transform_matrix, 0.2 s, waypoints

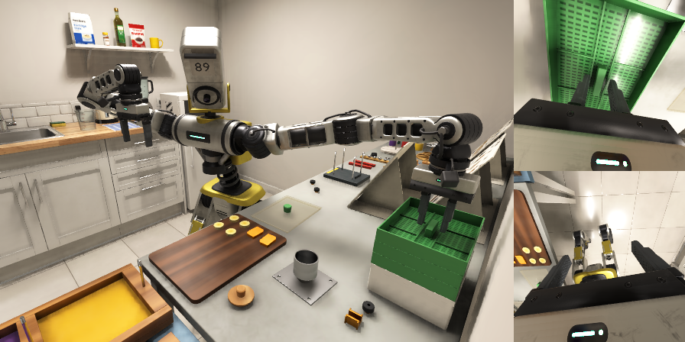R 281 -111 262, 0 0 -100, 0 -100 0, 110. L 151 751 169, 0 0 -100, -19 -98 0, 34. Base. Camera 809 716 486, -78 -51 -35, -55 83 0
right matrix: 1.000 0.000 0.000 0.281 0.000 -1.000 0.000 -0.111 0.000 0.000 -1.000 0.262; gripper: 0.110
left matrix: 0.982 -0.189 -0.001 0.151 -0.189 -0.982 -0.004 0.751 0.000 0.004 -1.000 0.169; gripper: 0.034
base: 0.000 0.000 0.000

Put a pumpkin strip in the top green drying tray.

left matrix: 0.982 -0.189 -0.001 0.151 -0.189 -0.982 -0.003 0.751 0.000 0.003 -1.000 0.184
